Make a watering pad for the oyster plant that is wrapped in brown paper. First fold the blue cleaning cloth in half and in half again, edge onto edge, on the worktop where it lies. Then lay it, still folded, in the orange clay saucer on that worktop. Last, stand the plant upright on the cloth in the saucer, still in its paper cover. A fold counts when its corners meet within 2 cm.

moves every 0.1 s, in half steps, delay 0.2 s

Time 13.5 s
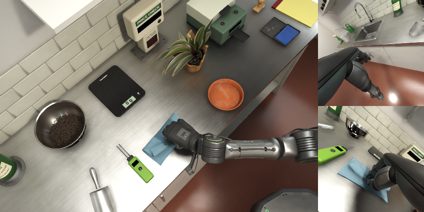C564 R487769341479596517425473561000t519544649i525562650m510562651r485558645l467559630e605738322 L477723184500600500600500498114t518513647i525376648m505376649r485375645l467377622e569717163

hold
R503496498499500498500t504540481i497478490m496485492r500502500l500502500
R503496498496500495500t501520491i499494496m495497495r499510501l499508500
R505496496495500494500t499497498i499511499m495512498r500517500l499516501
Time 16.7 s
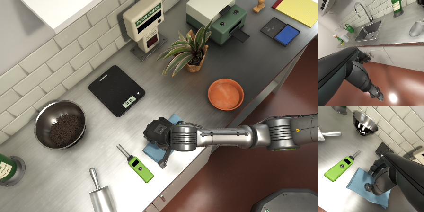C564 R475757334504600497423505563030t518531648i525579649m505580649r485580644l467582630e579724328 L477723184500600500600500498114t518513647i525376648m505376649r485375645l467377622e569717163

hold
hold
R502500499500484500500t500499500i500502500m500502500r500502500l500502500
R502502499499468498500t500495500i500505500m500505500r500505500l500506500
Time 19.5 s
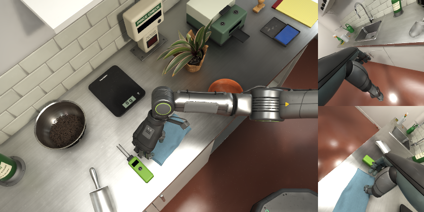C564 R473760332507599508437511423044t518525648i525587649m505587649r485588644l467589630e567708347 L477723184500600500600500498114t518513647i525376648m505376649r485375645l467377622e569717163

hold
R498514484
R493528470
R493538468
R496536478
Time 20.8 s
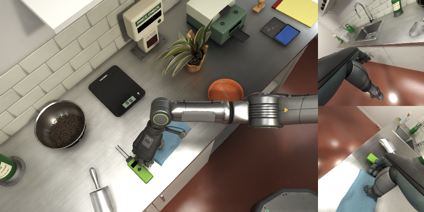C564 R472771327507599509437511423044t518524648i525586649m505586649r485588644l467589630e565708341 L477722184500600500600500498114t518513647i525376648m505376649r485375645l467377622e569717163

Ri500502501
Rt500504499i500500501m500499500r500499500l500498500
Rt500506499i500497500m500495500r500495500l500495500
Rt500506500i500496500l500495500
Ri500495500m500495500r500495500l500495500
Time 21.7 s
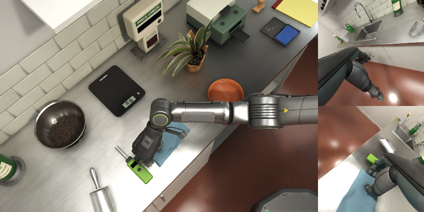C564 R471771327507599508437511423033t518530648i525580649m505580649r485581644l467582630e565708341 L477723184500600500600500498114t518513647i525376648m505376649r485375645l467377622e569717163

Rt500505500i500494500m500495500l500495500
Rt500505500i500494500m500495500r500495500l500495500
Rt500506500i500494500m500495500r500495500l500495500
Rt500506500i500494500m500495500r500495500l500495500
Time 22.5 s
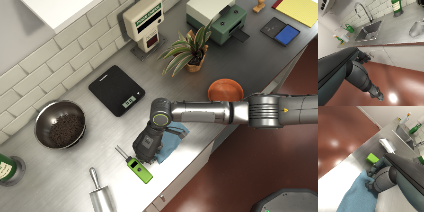C564 R472771327507599509437511423012t517538649i525568650m505568649r485569645l467569630e565708341 L477723184500600500600500498114t518513647i525376648m505376649r485375645l467377622e569717163

Ri500493499m500495500r500495500l500495500
Rm500495500r500495500l500495500
Rt501507498i499497499m500499499r500495500
Rt501512497i499495498m500498498
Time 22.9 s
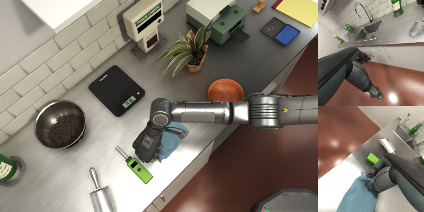C564 R472771327507599509437511423006t517538649i526562650m504562650r485562645l467563630e565708341 L477723184500600500600500498114t518513647i525376648m505376649r485375645l467377622e569717163

Rt502515497i499494498
Rm501497499
R504502502
hold
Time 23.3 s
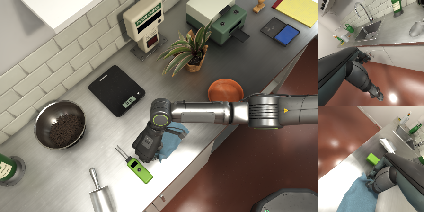C564 R472771327507599509437511423004t517539649i525559649m504560649r485558645l467560630e565708341 L477723184500600500600500498114t518513647i525376648m505376649r485375645l467377622e569717163

hold
R500482497492500506500t503523492i499488495m500494497
R500462497484500512500t505537485i498481492m500490496
R508448507475500519500t506546477i497475488m501488494
R521446521470500523500m501488494
R539456541467500526500t507545477i498474487
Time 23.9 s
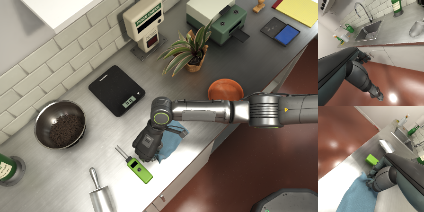C564 R471769327504600505437507423001t517541649i525561650m505560649r485558645l467560630e566709343 L477723184501600500600499498114t518513647i525376648m505376649r485375645l467377622e569717163

R550466555466500528500
R554480564465500527500t506544478i497473487m503488494
R557490567467500526500
R553500565475500519500
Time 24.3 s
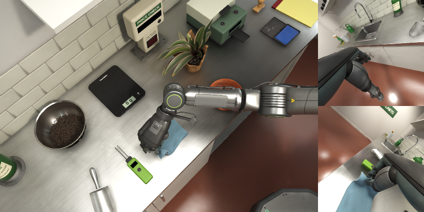C564 R475761331489599487438483423000t517544648i525562650m503559649r485558645l467560630e578714355 L477722184500600500600500498114t518513647i525376648m505376649r485375645l467377622e569717162

R552508561484500512500t505543478
R548514556i496471486
R545516552
R531510534m497486492
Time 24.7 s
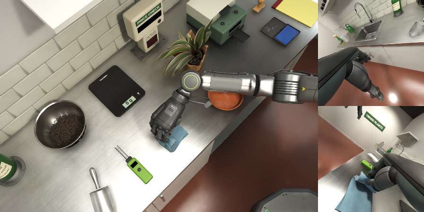C564 R484760342477593472442464427000t519545648i526563650m509560650r485558645l467560630e591716367 L477723185500600500600500498114t518513647i525376648m505376649r485375645l467377622e569717162

R518504517
hold
hold
hold
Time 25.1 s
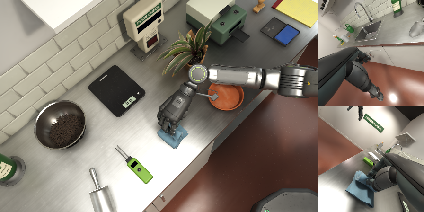C564 R489762349476593471442462428000t518546648i526563650m502559649r485558645l467560630e597716371 L477722185500600500600500498114t518513647i525376648m505376649r485375645l467377622e569717163

hold
hold
R503496498
hold
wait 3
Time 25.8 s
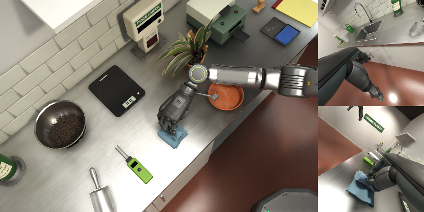C564 R490762349476593471442462428000t517546648i526563650m502559649r485558645l467560630e597716371 L477723185500600500600500498114t518513647i525376648m505376649r485375645l467377622e569717163

hold
R504506492511500491500
R503514488521500484500
R501520484525500481500
R500520490524502482500
R501512494517502487500
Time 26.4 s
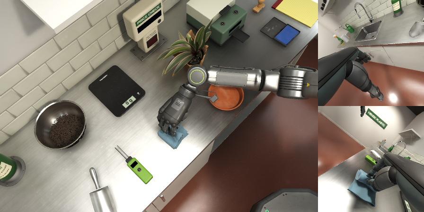C564 R490764348482596477440471425000t517546648i526563650m502558649r485557645l467560630e596716370 L477722185500600500600500498114t518513647i525376648m505376649r485375645l467377622e569717163

R503504498
Rm504488494
hold
Rt506542478
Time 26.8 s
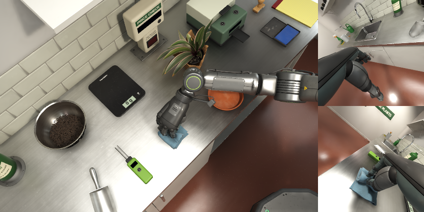C564 R490767348489598487438483424000t517546648i526563650m502558649r485557645l467560630e593717367 L477723184500600500600500498114t518513647i525376648m505376649r485375645l467377622e569717163

hold
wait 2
R500488497494500505500
R499478496489500509500
R494472492487500510500
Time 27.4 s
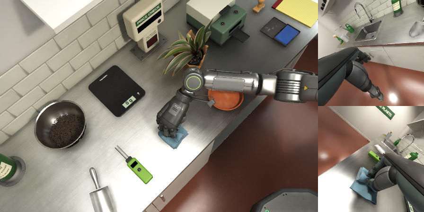C564 R490767348489599487438483424000t519546648i526563650m508560650r485557645l467560630e593717367 L477723185500600500600500498114t518513647i525376648m505376649r485375645l467377622e569717163

R491476489489500509500
R493490488495500504500
R497508490502500499500
R500518493510500493500
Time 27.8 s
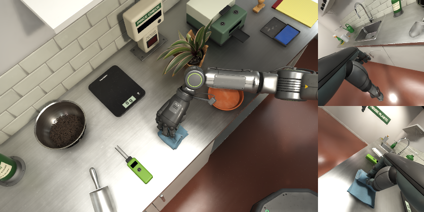C564 R489763347484597480439475425000t519546648i526563650m508560650r485557645l467560630e593716368 L477723185500600500600500498114t518513647i525376648m505376649r485375645l467377622e569717163

R501520494513500490500
R500512497511500491500
hold
R503502500
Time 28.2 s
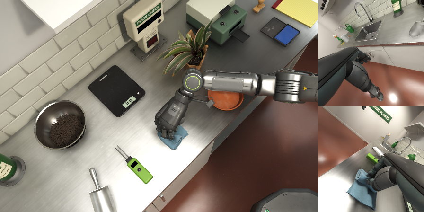C564 R488766346487598484438479424000t519546648i526563650m508560650r485557645l467560630e591717366 L477723185500600500600500498114t518513647i525376648m505376649r485375645l467377622e569717163

hold
hold
R503500500t504537482i496475489m498489494r500503500l500503500
R504500502t501515493i498494496m497503497r499514501l498512501
R507500502t499488499i499517499m498519499r499527502l499525501
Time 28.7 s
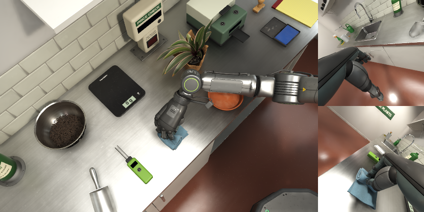C564 R488767346489598486438483424000t519546648i526563650m508560650r485557645l467560630e591717365 L477723185500600500600500498114t518513647i525376648m505376649r485375645l467377622e569717163

R508500504t499478501i499522500m499524500r500521500l501526500
Rt499473502i499522499m499521500r502510498
R505498504t500484501i499512499m499515500r501507499l502508499
R505496504t500496500i500504499m500506500r500506500
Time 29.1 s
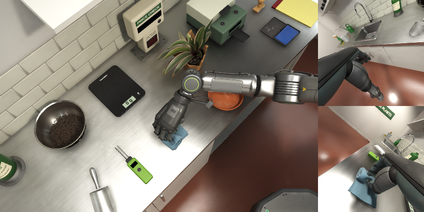C564 R489767346489598486438483424022t518537647i525577650m505576649r484581646l466583631e591717366 L477723185500600500600500498114t518513647i525376648m505376649r485375645l467377622e569717163

R505496504m500501501
R507496502t500502500i500499500
R507498502
R507498502
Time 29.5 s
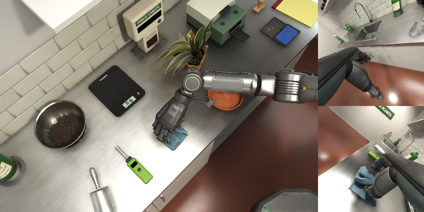C564 R489767347489598486438482424049t518522648i525588649m505589649r485588645l468591630e592717366 L477723185500600500600500498114t518513647i525376648m505376649r485375645l467377622e569717163

R505496504
R506486505
R510474507
R513464510
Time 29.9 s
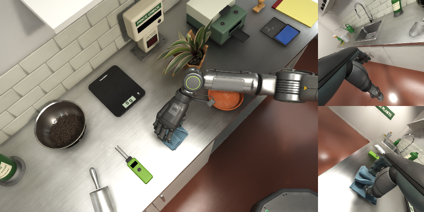C564 R490767348489598486438483424047t518524648i525588649m505588650r485588645l468591630e592717367 L477723185500600500600500498114t518513647i525376648m505376649r485375645l467377622e569717163

R514460515
R507456520503500498500
R496456521506500495500
R468462514514504489500
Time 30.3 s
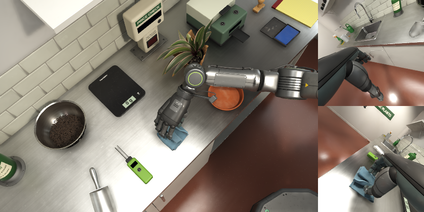C564 R492762350489598486438483424047t518524648i525588649m505588650r485588645l468591630e594716370 L477723185500600500600500498114t518513647i525376648m505376649r485375645l467377622e569717163

R439472509521506481500
R418478505527508477500
R416480502527506477500
R442484499521504484500
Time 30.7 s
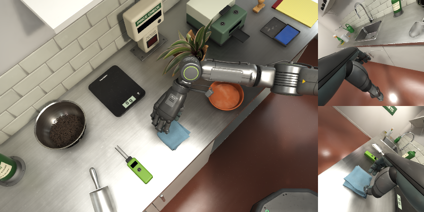C564 R487756354495600493436491424046t518524648i525588649m505588649r485588645l468591630e587711370 L477722185500600500600500498114t518513647i525376648m505376649r485375645l467377622e569717163

hold
hold
R506494501
hold
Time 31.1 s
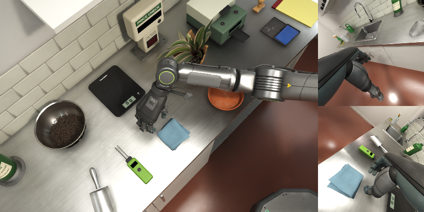C564 R476754355506600505433508426046t518524648i525588649m505588649r485588645l468591630e571702362 L476723184501600500600499498114t518513647i525376648m505376649r485375645l467377622e569717163

R506498495498500501500
R527504479489498509500
R554508461479494519500
R576512452469492526500
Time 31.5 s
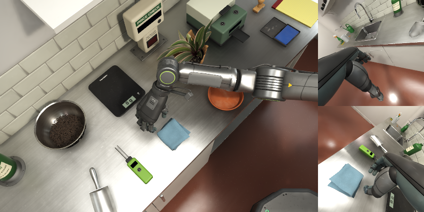C564 R477754355506600506433508426046t518524648i525588649m505588649r485588645l468591630e571702362 L477722185500600500600500498114t518513647i525376648m505376649r485375645l467377622e569717162

R584510448466492528500
R585512447463492528500
R581514445463492528500
R574518448465492527500
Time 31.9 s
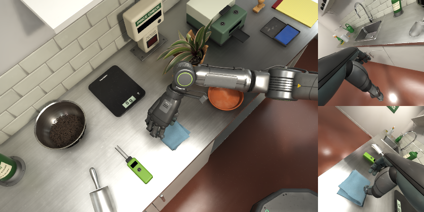C564 R486755347492599491436489424046t518524648i525588649m505588649r485588645l468591630e587713368 L477722185500600500600500498114t518513647i525376648m505376649r485375645l467377622e569717162

R563522454469492522500
R549526465477494515500
R532532476
R519536485
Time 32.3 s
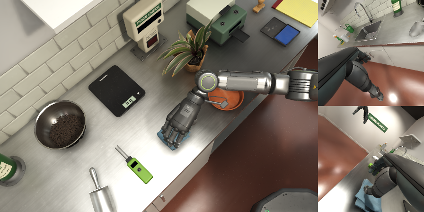C564 R498758338478593471444464425046t518524648i525588649m505588649r485588645l468591630e605722370 L477723185500600500600500498114t518513647i525376648m505376649r485375645l467377622e569717163

R511538491
R506532498
R502522503
R496510508
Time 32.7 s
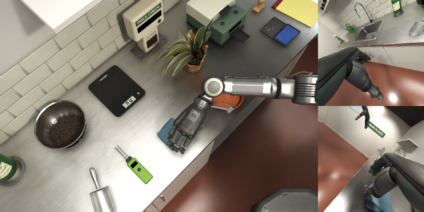C564 R502764334475591466447458427046t518524648i525588649m505588649r485588645l468591630e610725368 L477723185500600500600500498114t518513647i525376648m505376649r485375645l467377622e569717163

R493504513
R491498514
R491498514
R491496512
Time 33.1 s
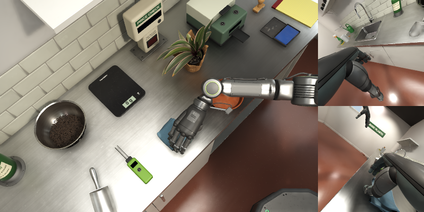C564 R502768336475591466447457427046t518524648i525588649m505588649r485588645l468591630e609725367 L477723185500600500600500498114t518513647i525376648m505376649r485375645l467377622e569717163

R494498512
R496498508
hold
hold
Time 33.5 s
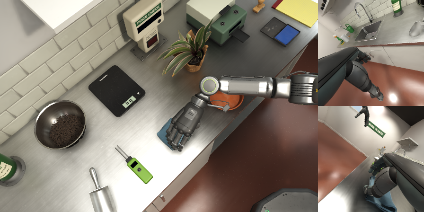C564 R500768338475591466447458427046t518524648i525588649m505588649r485588645l468591630e607724368 L477723185500600500600500498114t518513647i525376648m505376649r485375645l467377622e569717163

hold
R507496502
R512496506
R516496505
R518494501
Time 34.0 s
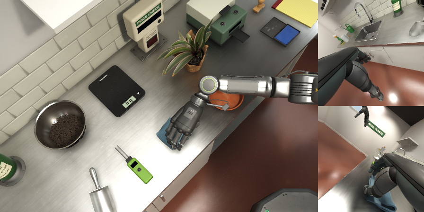C564 R499768339475591466446458427046t518524648i525588649m505588649r485588645l468591630e606723368 L477723185500600500600500498114t518513647i525376648m505376649r485375645l467377622e569717163

R519490495
R517484492502500499500
R507470490506504495500
R497458490513506490500
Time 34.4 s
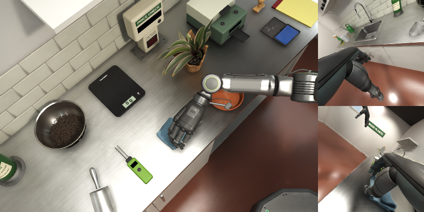C564 R502767340475591466446458427046t518524648i525588649m505588649r485588645l468591630e609724369 L477723185500600500600500498114t518513647i525376648m505376649r485375645l467377622e569717163

R484452492519508485500
R472454496524508482500
R457466503527510477500
R446476509531510474500
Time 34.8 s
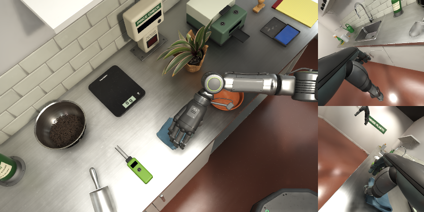C564 R502762339479594472442465426046t518524648i525588649m505588649r485588645l468591630e609723370 L477723185500600500600500498114t518513647i525376648m505376649r485375645l467377622e569717163

R439484512532508473500
R435488514534508472500
R435490514534508472500
R440490513532508473500
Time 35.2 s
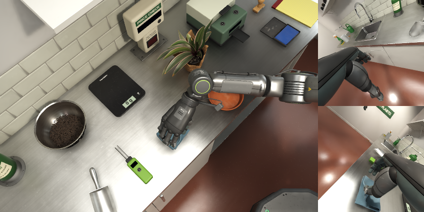C564 R494758341493599490435488425046t518524648i525588649m505588649r485588645l468591630e595719366 L477723185500600500600500498114t518513647i525376648m505376649r485375645l467377622e569717163

R459492509524506482500
hold
R498496501
hold
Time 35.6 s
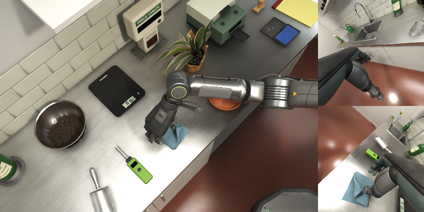C564 R484757344509599508431512429046t518524648i525588649m505588649r485588645l468591630e577711358 L477723185500600500600500498114t518513647i525376648m505376649r485375645l467377622e569717163

hold
hold
hold
hold
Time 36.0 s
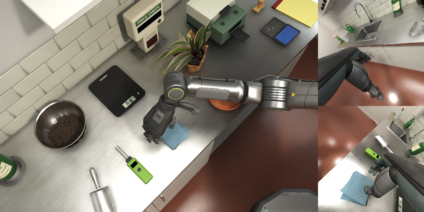C564 R483756345510599510431514429046t518524648i525588649m505588649r485588645l468591630e576711358 L477722185500600500600500498114t518513647i525376648m505376649r485375645l467377622e569717162

R502498499
hold
hold
hold
R507520487505492496500i500501500r500501500
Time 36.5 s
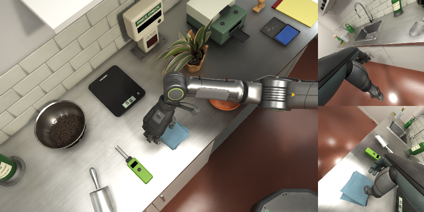C564 R483757345510599510431514429046t518524648i525588649m505588649r485588645l468591630e576711358 L477723184500600500600500498114t518513647i525376648m505376649r485375645l467377622e569717162

R510540477510486493500
R512550473510488490500
R509544483
R506536491503498498500
R505532496
